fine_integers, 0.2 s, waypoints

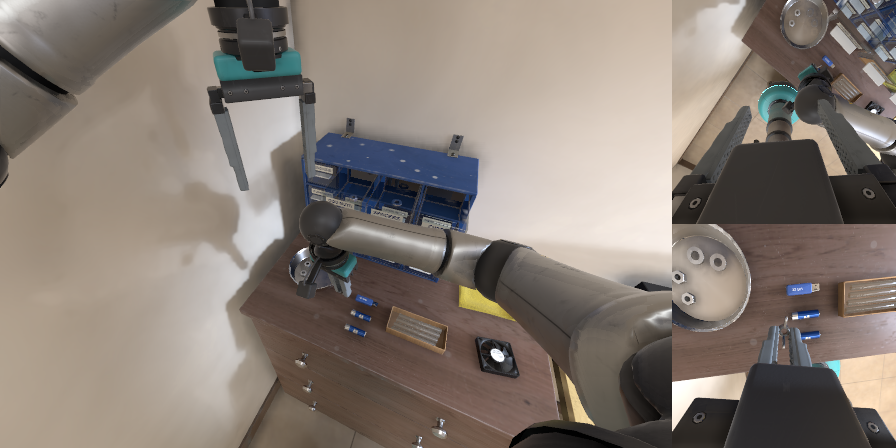R 381 -160 105, 7 -20 -98, -83 -56 6, 12. L 396 -65 409, 0 0 -100, 0 -100 0, 80. Camera 88 -30 586, 69 -27 -67, -36 -93 0
38083,-15989,10512,26390,-13983,2282,1185,39594,-6454,40945,-31407,-3,-10,8000

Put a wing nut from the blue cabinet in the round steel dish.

42898,-14641,9512,26331,-13982,2474,0,39567,-6470,40974,-31415,1,-1,8000
